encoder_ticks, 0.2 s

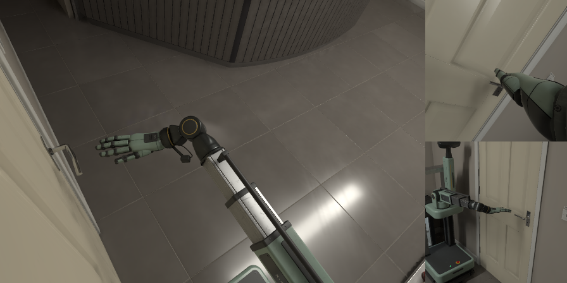R joints -2 98 109 109 59 -70 -67, 726 205 1022, 16 44 -89, 41 79 46, 28, tips 56 104 74, 27 141 100, 5 153 102, -17 144 97. Torso joints 555. Camera 266 349 1802, 41 -43 -80, -57 -81 15
2024,3163,109,109,2720,1251,1289,28,56,104,74,27,141,100,5,153,102,-17,144,97,555

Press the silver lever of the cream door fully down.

1989,3125,134,134,2792,1233,1186,28,56,104,75,27,143,97,5,153,102,-17,145,97,555
